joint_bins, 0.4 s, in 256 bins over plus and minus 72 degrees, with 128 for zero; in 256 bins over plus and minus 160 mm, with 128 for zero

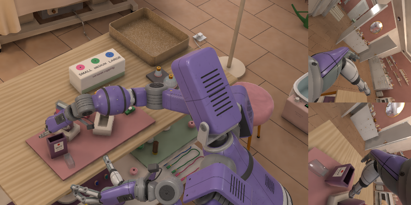R joints 92 29 -62 69 43 -56 -10, 718 -180 153, 31 -36 -88, 77 64 1, 72, tips 15 -12 123, 15 106 124, 6 43 74, -10 40 66. L joints 66 79 22 136 71 -87 141, 417 310 588, 82 -57 -7, -53 -80 26, 96, tips 15 12 123, 21 -106 124, 4 -106 125, -13 -107 122. Torso joints 430. Base. Camera 163 1115 1697, 9 -71 -70, -98 -18 6

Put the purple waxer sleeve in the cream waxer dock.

128 129 129 130 130 126 128 190 128 128 128 128 128 128 128 128 128 128 128 128 128 128 128 128 128 128 128 255 128 128 128 128 128 128 128 128 128 128 128 128 128 128 128 128
